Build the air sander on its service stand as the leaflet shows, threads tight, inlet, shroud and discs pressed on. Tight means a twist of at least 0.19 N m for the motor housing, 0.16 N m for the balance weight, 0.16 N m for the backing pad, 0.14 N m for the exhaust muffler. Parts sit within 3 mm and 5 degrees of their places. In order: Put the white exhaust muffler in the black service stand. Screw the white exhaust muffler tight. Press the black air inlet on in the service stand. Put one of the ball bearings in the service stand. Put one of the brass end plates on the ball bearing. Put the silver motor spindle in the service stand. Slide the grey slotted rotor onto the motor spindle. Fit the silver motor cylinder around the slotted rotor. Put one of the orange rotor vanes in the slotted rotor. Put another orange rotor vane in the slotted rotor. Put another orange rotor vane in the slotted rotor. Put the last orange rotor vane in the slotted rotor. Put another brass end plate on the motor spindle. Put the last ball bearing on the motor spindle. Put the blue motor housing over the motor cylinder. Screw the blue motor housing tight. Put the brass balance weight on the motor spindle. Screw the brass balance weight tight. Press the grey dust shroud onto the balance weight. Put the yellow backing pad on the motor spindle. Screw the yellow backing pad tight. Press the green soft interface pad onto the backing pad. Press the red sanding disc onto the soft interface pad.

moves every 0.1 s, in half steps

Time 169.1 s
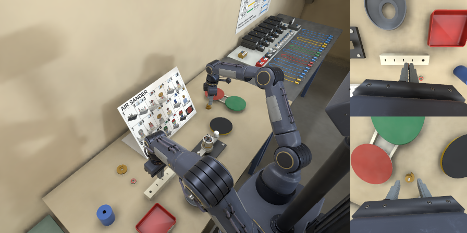C546 R548731506501600500502500400046e597647449 L483718376500600500427500432002e517622317

L575454556500558500500
L581462565500566500500
L579466565500566500500
L577468564500564500500
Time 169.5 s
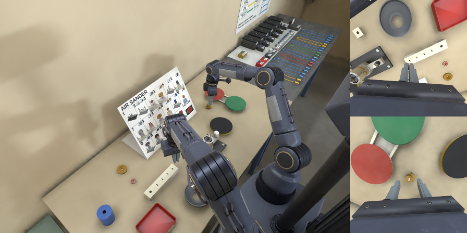C546 R548731506501600500502500400046e597647449 L500710390500600500404500474002e520621320

L577468564500564500500
L579464565500566500500
L581464565500564500500
L580468563502564498500
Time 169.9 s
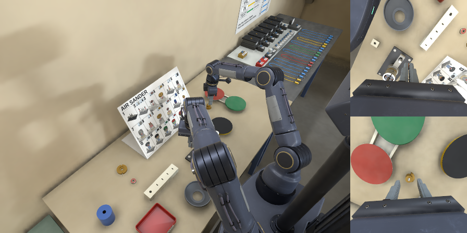C546 R548731506501600500502500400046e597647449 L515703403499600499401499516002e522622328

L582472561502564498500
L575474558500562500500
L568478551500556500500
L544506534502536500500
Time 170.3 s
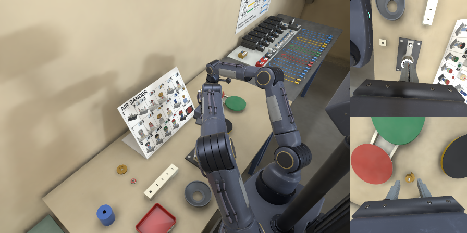C546 R548731506501600500502500400046e597647449 L533698416500600500421500561002e525625339

L522532518502516500500
L507544505
L504542501
L500530498500500500500
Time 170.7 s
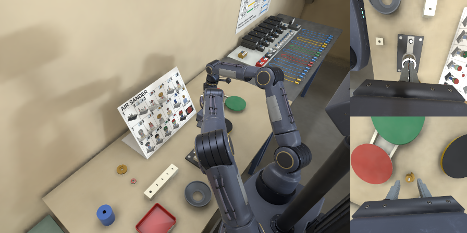C546 R548731506501600500502500400046e597647449 L534707418500600500423500564002e524627343

L498520498
L498510498
hold
hold
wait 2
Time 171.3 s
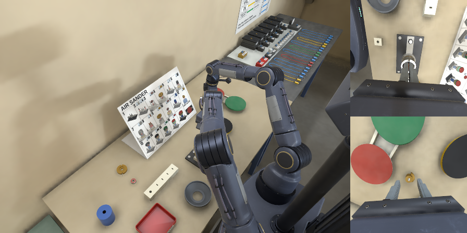C546 R548731506501600500502500400046e597647449 L534709418500600500423500564002e524628344

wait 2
L499500496
L499500494502498500500
L497504495
L497508496
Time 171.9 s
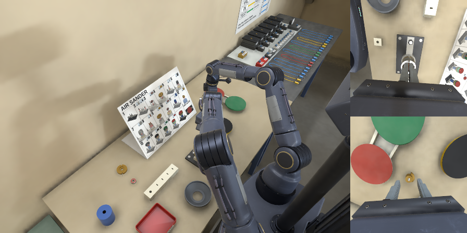C546 R548731506501600500502500400046e597647449 L534710418500600500422500563002e524628343

L498510500
L500510500
L500510498
L499510496
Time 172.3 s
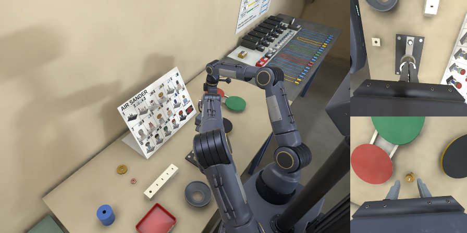C546 R548731506501600500502500400046e597647449 L533712418500600500422500563002e523628344

L501510496
L501510496
L501508496
hold
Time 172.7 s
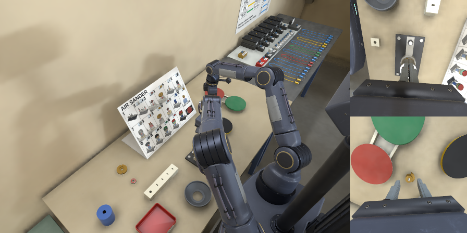C546 R548731506501600500502500400046e597647449 L533714418500600501422500563002e523629345

hold
hold
L499498496500500500514
L499498496500500500507
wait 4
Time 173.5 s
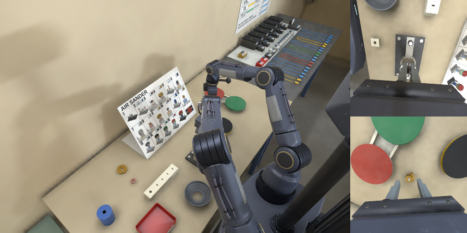C546 R548731506501600500502500400046e597647449 L533714418500600500422500563008e523629345

L502486498
L500462498
L489444496500496500504
L472436492500488500500
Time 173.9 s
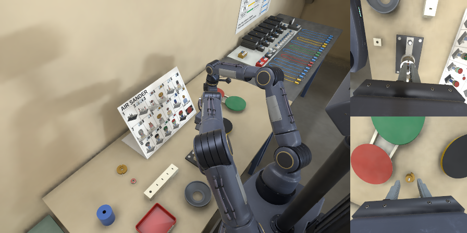C546 R548731506501600500502500400046e597647449 L532707418500600500422500562008e524627343

L446452485500476500511
L418484478500464500500
L404514473500458500517
L400524472500454500500
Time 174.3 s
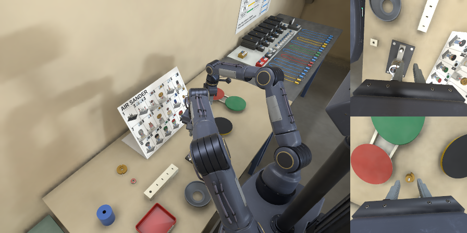C546 R548731506501600500502500400046e597647449 L517703414500600500409500542025e520626338

L404526471500454500507
L407526474500456500500
L404526473500456500507
L403526473500456500500
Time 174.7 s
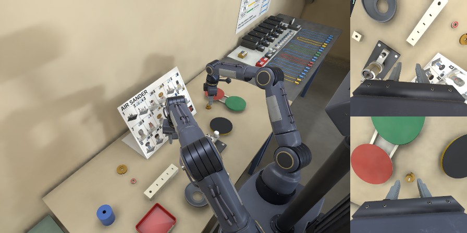C546 R548731506501600500502500400046e597647449 L499708410501600500401501514039e515628336

L398528472500454502506
L401526476500456502500
L401526478500456500507
L404522479500456500500
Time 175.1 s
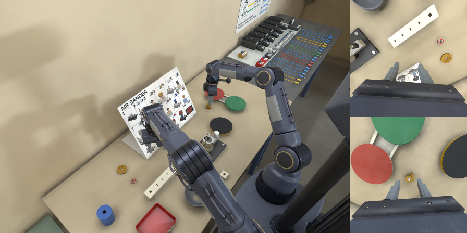C546 R548731506501600500502500400046e597647449 L475715405501600500403501476052e508633338

L406520481500456502507
L410522480500456502500
L406524481500456500507
L400524480500456500500
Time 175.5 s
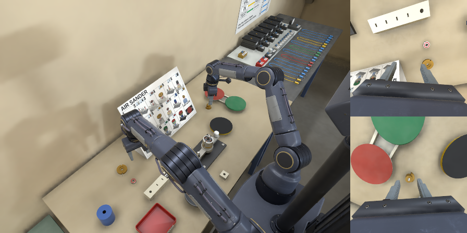C546 R548731506501600500502500400046e597647449 L454720401500600500416500446066e501641341

L401526478500456502506
L410532480500458502500
L434542485500468502500
L459554490500484500500
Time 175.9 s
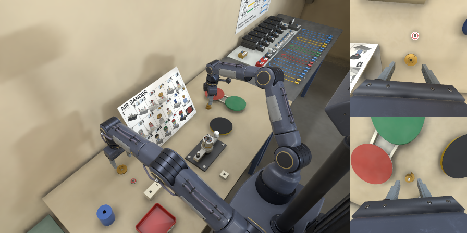C546 R548731506501600500502500400046e597647449 L437726398500600500434500425072e492654346

L483550495
L496538499
L502520500
hold
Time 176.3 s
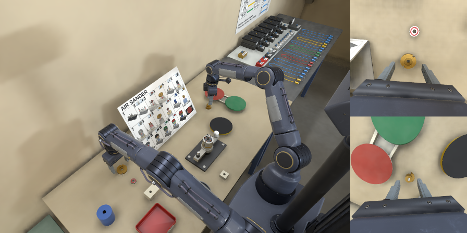C546 R548731506501600500502500400046e597647449 L433736398500600500437500423072e490659347

hold
hold
hold
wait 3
L504516497
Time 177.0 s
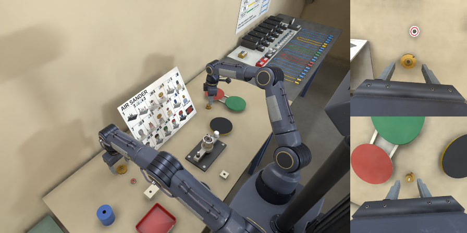C546 R548731506501600500502500400046e597647449 L433736398500600500437500423072e490659347

L505530497
L505532497
L504524497
hold
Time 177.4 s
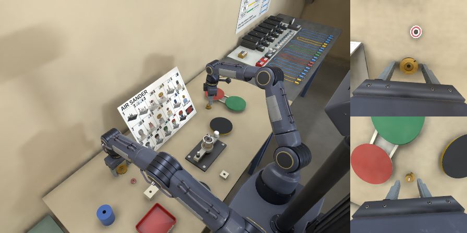C546 R548731506501600500502500400046e597647449 L434743398500600500436500423072e489660347

L502502498
hold
L502498498502500502466
hold
